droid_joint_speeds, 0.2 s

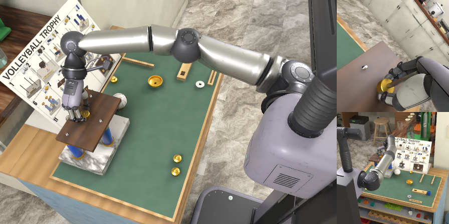R joints 100 8 73 34 -36 -80 -70, 597 20 183, -7 -1 -100, -5 100 -1, 20, tips 13 23 104, 20 55 105, 5 55 105, -9 37 47. Torso joints 744. Base. Camera 207 372 866, 19 -53 -83, -94 -33 -1

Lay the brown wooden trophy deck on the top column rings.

[-0.03, -0.02, -0.01, -0.03, 0.00, 0.01, -0.02, 0.94, 0.000, 0.000, 0.000, 0.000, 0.000, 0.000, 0.000, 0.000, 0.000, 0.000, 0.000, 0.000, 0.000, 0.000, 0.000, 0.00]
